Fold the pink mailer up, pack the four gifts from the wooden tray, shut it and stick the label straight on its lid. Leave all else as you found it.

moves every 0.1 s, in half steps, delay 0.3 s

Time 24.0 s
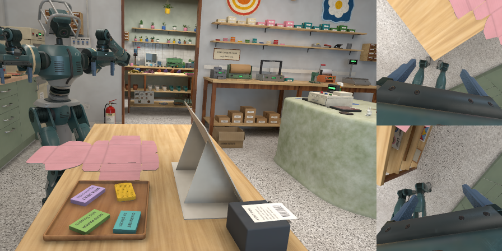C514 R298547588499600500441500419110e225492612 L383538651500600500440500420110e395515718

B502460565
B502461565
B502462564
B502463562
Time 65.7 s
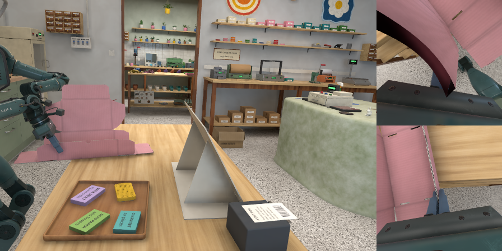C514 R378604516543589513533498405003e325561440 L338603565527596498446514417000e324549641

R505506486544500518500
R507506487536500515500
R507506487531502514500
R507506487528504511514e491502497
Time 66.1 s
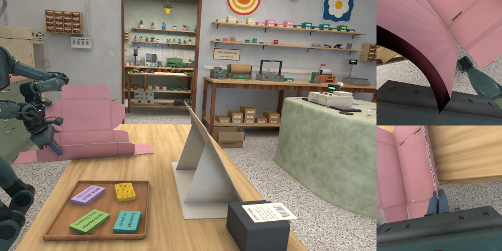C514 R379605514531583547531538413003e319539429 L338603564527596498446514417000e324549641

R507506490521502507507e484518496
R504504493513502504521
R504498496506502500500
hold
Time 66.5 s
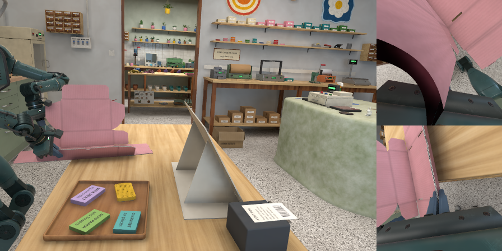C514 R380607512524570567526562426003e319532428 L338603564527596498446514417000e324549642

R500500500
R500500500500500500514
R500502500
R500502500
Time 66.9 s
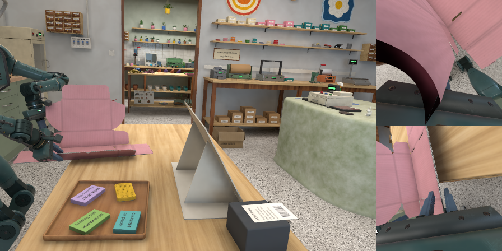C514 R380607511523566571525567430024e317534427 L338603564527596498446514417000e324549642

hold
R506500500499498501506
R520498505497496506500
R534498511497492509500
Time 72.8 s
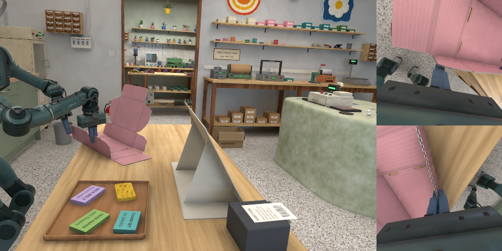C514 R399604549503600510428509431003e356566484 L359607587531594489566470431000e304563658

R496520499 L564498503477506500500
L563498486473508502500
L560500472472510500500
L549500455473510499500
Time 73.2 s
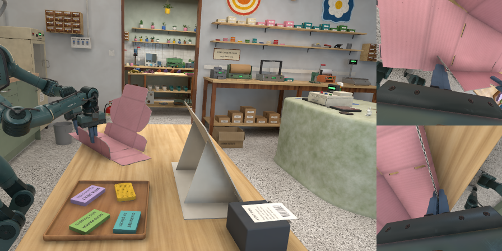C514 R399604549503599510428509431003e356566484 L370608592531593478564463433000e302561661

L533500446477508498500e521510470
L517502442486504495500
L503504442491502494500
L491504458
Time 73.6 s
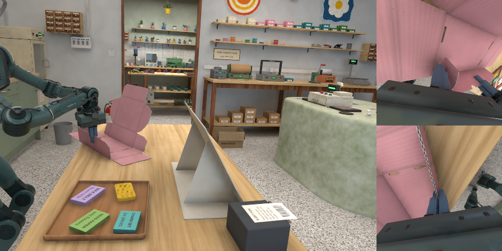C514 R399604549503599510428509431002e356566484 L382608587527586458560450438000e306563655

L487502476
L491500492
L494502494
L500502500
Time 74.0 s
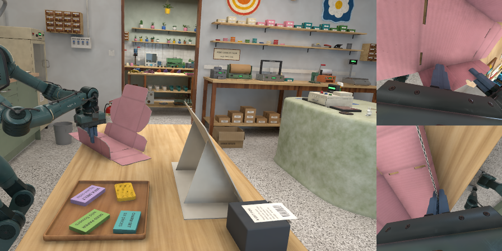C514 R399604549503599510428509431002e356566484 L383608575529582450557444440000e309566651

L504502510
L513500544504500504500
L517496580510496504500
L496496602513490493500
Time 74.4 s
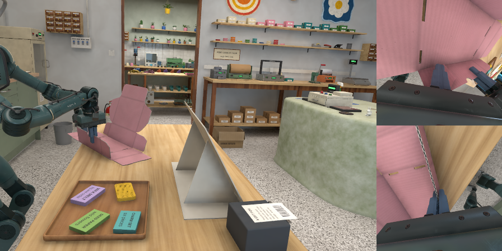C514 R399604549503599510428509431003e356566484 L382608575529582451557444440000e308566651

L472498609510488481500e425488578
L472498609498500479500e412486576
L486496609486512480500
L503496606477518481500
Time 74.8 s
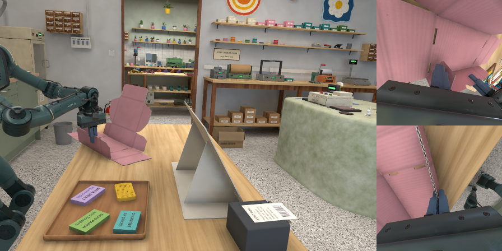C514 R399604549502599510428509431003e356566484 L384607589531584457559447439000e305563657

L517496603476518479500
L544498598477512481500
L566504584480504486500
L587514537489502492500
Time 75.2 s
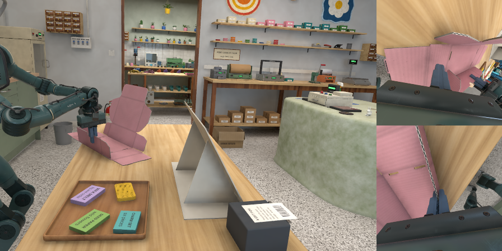C514 R399604549503599510428509431002e356566484 L380606613541575448547434442000e287561671

L590522487496500496500
L553518457
L502508452
L470498459506498500500
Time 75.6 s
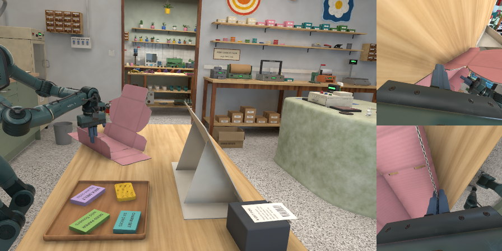C514 R399604549502599510428509431002e356566484 L393606629546562436536421450000e292564666

L456494465508496500500e455494535
L457492464513492501500
L465492458521486501500
L477492452530484504500
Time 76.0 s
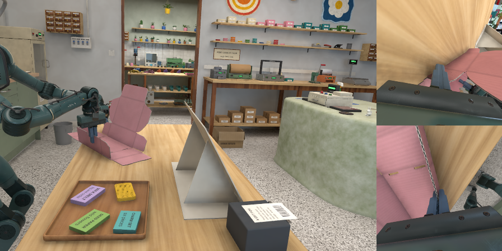C514 R399604549502599510428509431002e356566484 L396608621547562437536421450000e296566662

L485496446534484505500
L502498443533486507500
L516500446530490507500
L530500451524492504500
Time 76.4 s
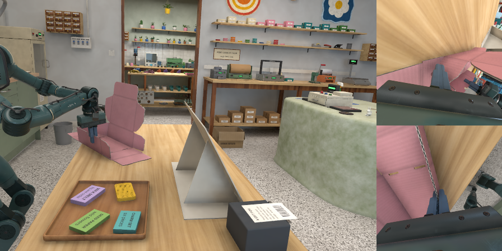C514 R399604549502599510428509431002e356566484 L388606612551571452541430441000e291561669

L540504456521492501500
L550508468517494500500
L558510481514494500500
L558510498514494500500
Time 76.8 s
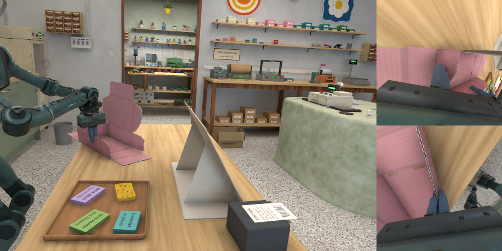C514 R399604549502599510428509431002e356566484 L391605601552581473549446431000e302561661

L551510508511496500500
L534508514
L517504511
L507500507
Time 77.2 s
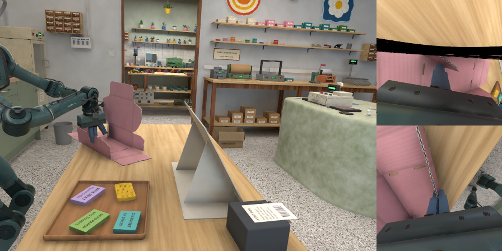C514 R399604549502599510428509431002e356566484 L402607596553583486552455428000e313561650

L501502504
L491500497499500499500
L472498489494502500500e486502520
L440496487490504502500e464506540
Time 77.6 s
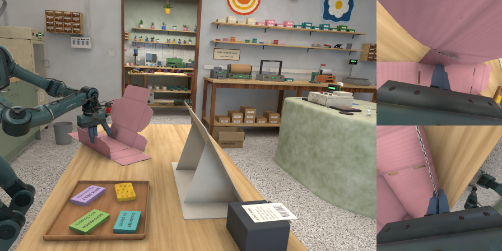C514 R399604549503599510428509431002e356566484 L406608597553584488552456427000e315560648

L415492496483506503500e440510559
L408490525473512505500e416504578
L420490548468514505500e407494582
L454494539477510503500
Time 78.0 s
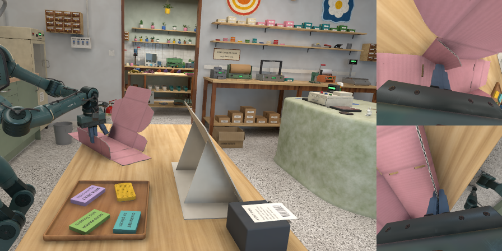C514 R399604549503599510428509431002e356566484 L399607596553583484551453428000e311561652

L486498514
hold
hold
hold
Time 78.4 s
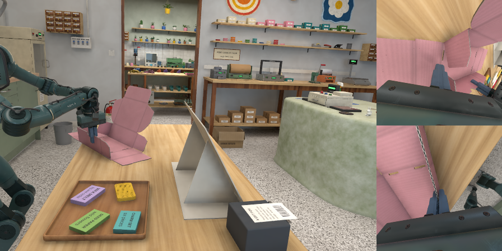C514 R399604549503599510428509431002e356566484 L383604603549580465547442434000e295560667

hold
hold
hold
L503502500
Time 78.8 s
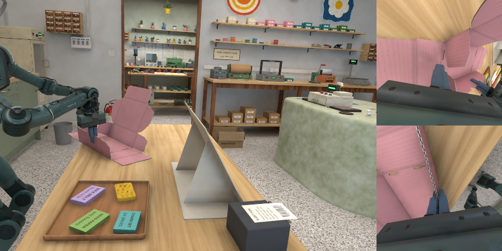C514 R399604549503599510428509431002e356566484 L383604603549580464547442434000e295560667

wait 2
L502452513506496528500
L506406520515492554500
L537414511533488543500
L565460499548486522500
L564490498541488506500
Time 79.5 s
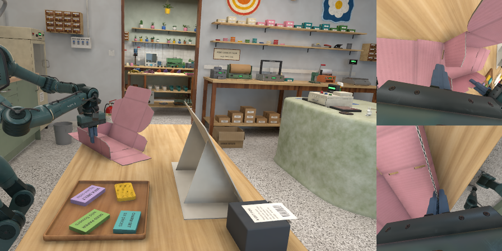C514 R399604549502599510428509431002e356566484 L384597605539586468556450433000e298558667

L544506498525494500500
L523520500511498497500
L507524496e503502494
L496522493
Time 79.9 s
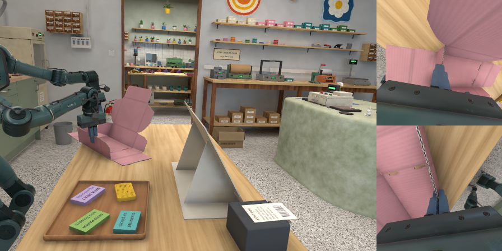C514 R399604549503599510428509431002e356566484 L394590605527596496567478429000e318545654

L489520489
L486524486
L484524488
L486520489
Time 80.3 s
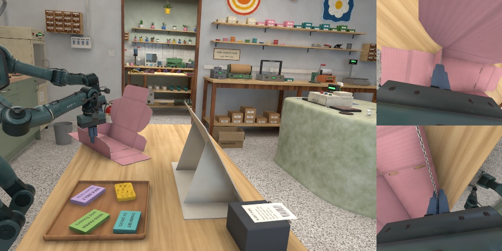C514 R399604549503599510428509431002e356566484 L395593603529596499567479429000e320545651

L489516492
L493504496
L497490500
L493478504496500501500
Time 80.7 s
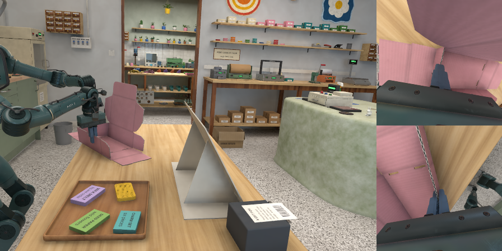C514 R399604549503599510428509431002e356566484 L392595600529596499567479429000e319547651

L480478512489502500500
L444494524466508501500
L409518534443512498514
L410556527435506493508e351558590
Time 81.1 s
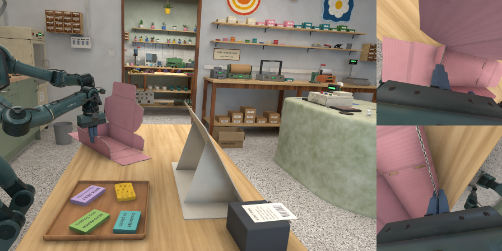C514 R399604549503599510428509431002e356566484 L390592600528596497567478429000e319546652

L428584511436500488500e359558559
L435570515446496490500
L431538536459494494510
L425514563472496498500
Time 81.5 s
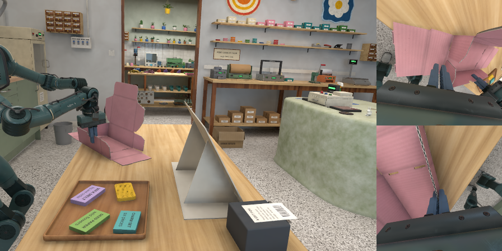C514 R399604549502599510428509431002e356566484 L373599606531586459562449440006e297554669

L421508582477496500520
L432524576480496503500
L448550550482498505518
L475582520486500506500
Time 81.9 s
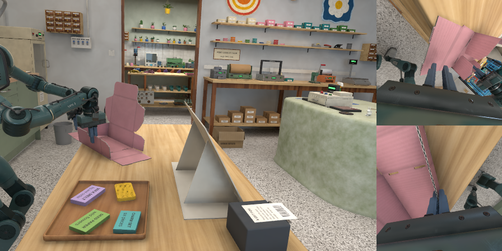C514 R399604549502599510428509431002e356566484 L357606616536570438561432459020e271558678

L497594497493500504524
L518556476
L529500464501500499510
L536444465507500493500
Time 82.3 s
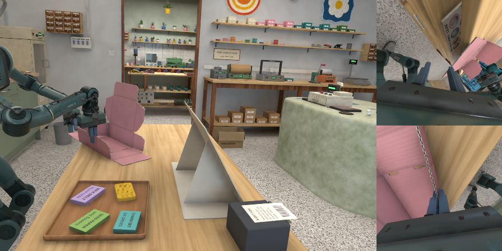C514 R399604549503599510428509431002e356566484 L348619625535563431564430469047e259557679

L538408467511500489500
L542398463514500488500e530464515
L543410455511500491500e541476506
L531446468506500494500e530490501
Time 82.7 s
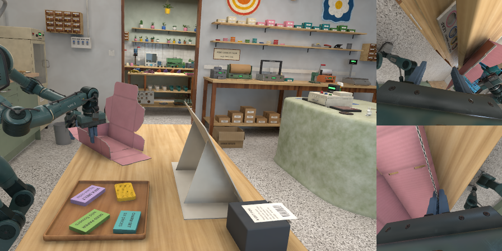C514 R399604549502599510428509431002e356566484 L354615618537564432562429467061e263562677

hold
hold
hold
R497520500494500506500 L524484484506500494500
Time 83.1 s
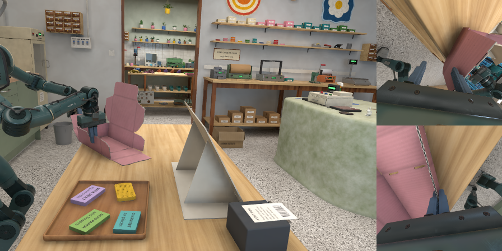C514 R399604549503599510428509431002e356566484 L361600612541566437557427462062e270556679

R499520501492500509500 L546466470508500489500
R499520501492500509500 L559460462510500487500
R499520501493502507500 L560464464511500486500
R497520500493502507500 L560470461511500483500
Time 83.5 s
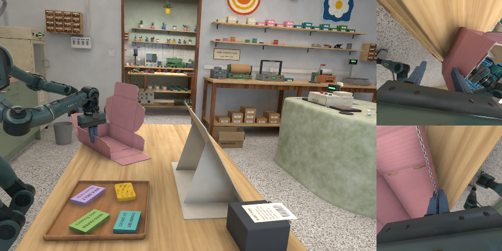C514 R399604549501600509428507431002e356566485 L364597609544565438555426461062e271556678

R499520499 L559478459510500484500
R499520499496500504500 L562490457507500490500
L562504457504500499503
L549518464510500510503
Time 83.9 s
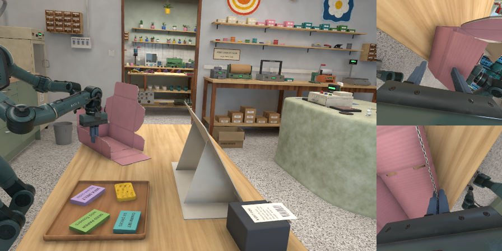C514 R400604550498600505428502431002e358565488 L376590601551565443546424455062e283558674

L535524473522498521493
L522528480536498535500
L514532488545500543486e594452443
L507536498550498537500
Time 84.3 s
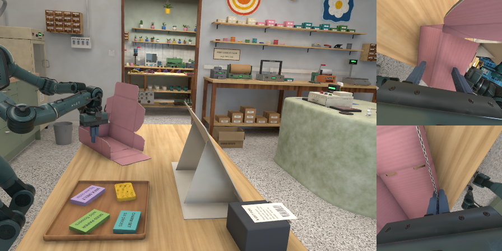C514 R400604550497600505428502431002e358565488 L387591593549570448548429449064e296560666

L506540506554496522496
L509542511559496505500
L512546517561494492490
L510540521561490483500
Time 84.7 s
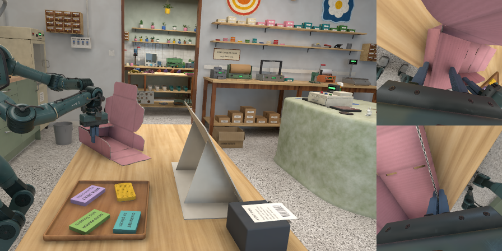C514 R400604550497600505428502431002e358564488 L389597590528593477563463432048e315552654

L510534521558490478480
L506524523545492482500
L503516520528492488483e512496479
L499510518515494496500e504498493
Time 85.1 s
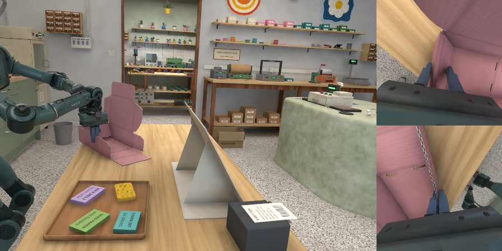C514 R400604550498600505428502431003e358564488 L391605594535591521566491425034e323549643

L497510520507498501490e499500504
L497508517504498504490
L497506517
L497504517
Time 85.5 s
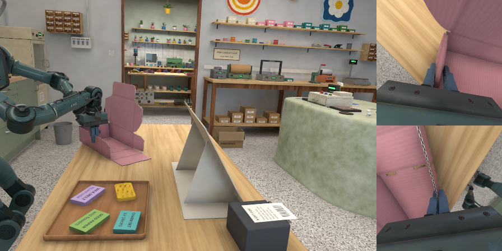C514 R400604550498600506427502432003e358565488 L391605596542582537568498427019e326548638

L500504514503498506495
hold
hold
L497514509
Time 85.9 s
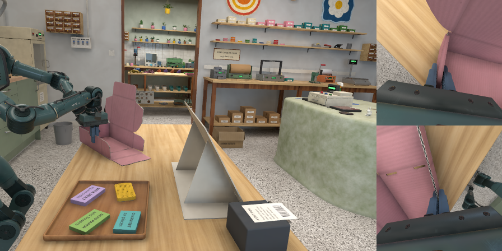C514 R400604550498600505427502432003e358565488 L390605597542582537568498427011e326548639

L494526506
L494540506
L494550506
L497542506
L496534507
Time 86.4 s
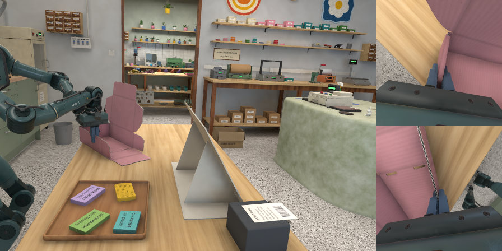C514 R400604550498600505427502432003e358565488 L390605597542582538568499427010e326548638

hold
hold
hold
R504504501500500500500
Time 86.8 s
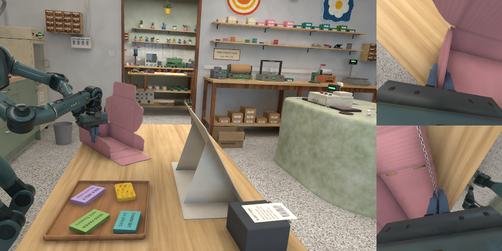C514 R400604550498600506427502432003e358565488 L390608597541583538568500427010e325550638

hold
hold
hold
R503502500
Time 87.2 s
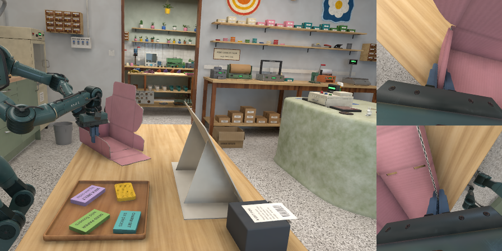C514 R400604550498600506427503432003e358565488 L390609597541583538568500427010e325550638

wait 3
R503502500500500500515 L499520507501500501495
R503504500499500501520 L497510506501502501495
R500506497497498503500 L497504506501502501495
R497496497496498504500 L499502504
R500450494e520466494
R500408494500498503494e535430481 L501502504500504500500
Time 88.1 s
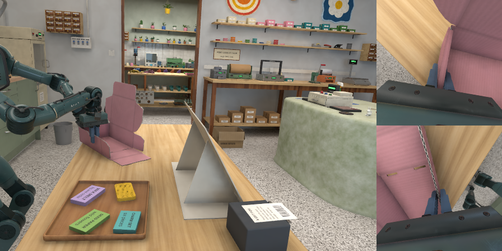C514 R400604550498600506427503432013e358565488 L389609597540584537568500427009e325550638

R493418493501496499500e528434471 L510500518500518500500
R477452495504494496492e511458466 L523500534500534500500
R456474494508490494500e498472451 L533500540500544500500
R440480492511486491497e489482442 L537500542500548500500
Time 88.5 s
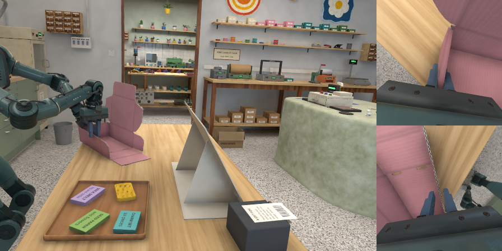C514 R400594549496600504428500431018e362558486 L389609597541584537567500426009e325550639

R429484490511482489500 L539500538500550500500
R426488490511480489495 L540502533500548500500
R432494493510480487500 L541500526500546500500
R442498497508482486500 L541500521500546500500
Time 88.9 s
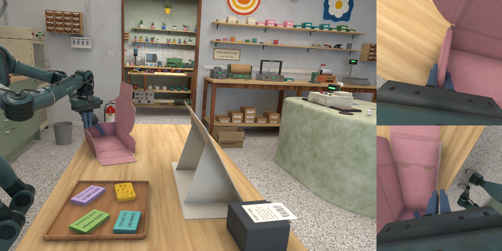C514 R392586548501600509433508426004e362551476 L396609605550584523542500409009e321546649

R446504504507482487500 L544502518500548500500
R448510511504482487500 L544502515500550500500
R448520519503482486500 L540502511500548500500
R449526526503482486500 L535502507500544500500
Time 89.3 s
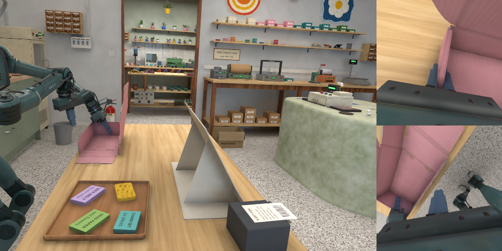C514 R377584546510598517446520418000e357552467 L405609611554584504507500400009e318544655

R450532532503482483500 L523508502500526500500
R454532533501482484500 L508516500
R472520520501488490500
R493508507
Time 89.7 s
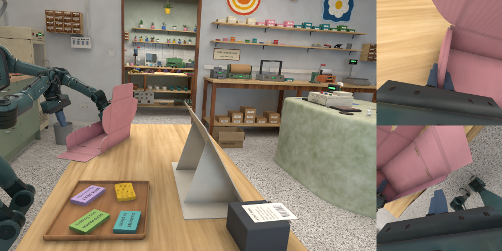C514 R366588550518596521460527412000e355555466 L413609613552584484471500404009e319543654

hold
hold
hold
hold
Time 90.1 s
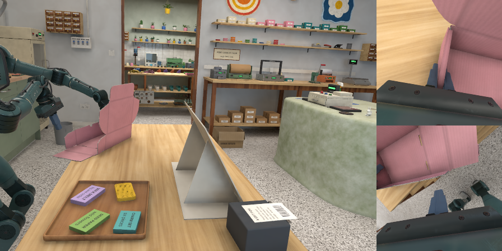C514 R360592555524594524470531410000e355559470 L414609613552584482468500405009e319543653

R503502500
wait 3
R514548500
R527590498e478520482
R537586494 Le501500499
R544556492
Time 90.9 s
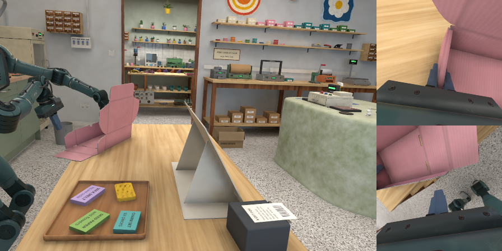C514 R360592555523594524470531410000e355559469 L414609613552584482468500405009e319544653

R552526489506498503500
R558506489513496507500
R562498502517494508500
R561498517517494511500
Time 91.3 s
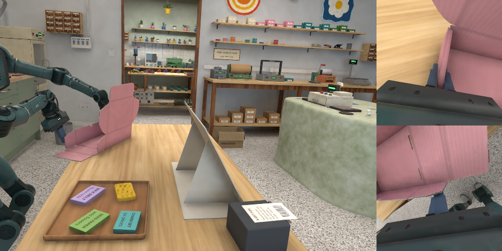C514 R367608553523594524470530410000e351562466 L414609613552584482468500405009e320543653

R554498533520492514500 L497516497500504500500
R546500542524492512500
R531502552526490511500
R515502559524490510500
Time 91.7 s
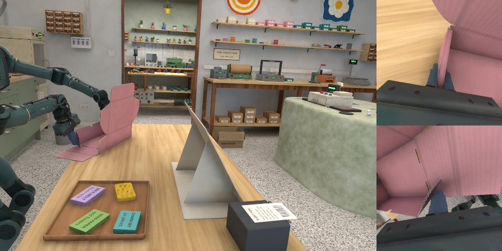C514 R379608554516592535471538412000e351560462 L415609613552584483469500405009e320543653

R497502564520494505500
R481504560513498501500
R474504541506500500500
R474502524503500500500e502504507
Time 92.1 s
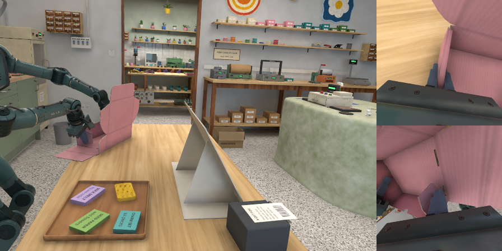C514 R386608564505585552474551418000e352562468 L415609613552584483469500405009e320543653

R485502510 L497516500
R494500503
hold
R503502497
